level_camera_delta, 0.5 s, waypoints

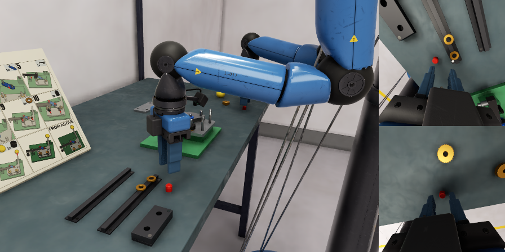R 232 340 1136, 0 100 0, 43 0 90, 32. L -35 321 577, 0 100 1, -51 0 86, 31. Base. Camera 379, 1 37 93, 100 -3 0

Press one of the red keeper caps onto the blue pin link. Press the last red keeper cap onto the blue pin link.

R501508500 L499520481499500500500 B500500500
